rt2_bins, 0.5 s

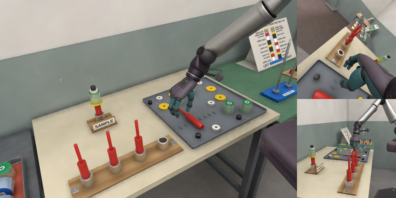R 366 350 110, 5 2 -100, -30 95 0, 41, tips 15 19 124, 24 75 126, 6 74 125, -10 40 66, -22 39 60. Base. Camera -308 597 628, 83 -14 -53, -21 -97 -7

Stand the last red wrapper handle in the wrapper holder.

0 165 94 108 111 183 122 147 128 128 128 128 128 128 128 128 128 128 128 128 128 128 128 128 128 128
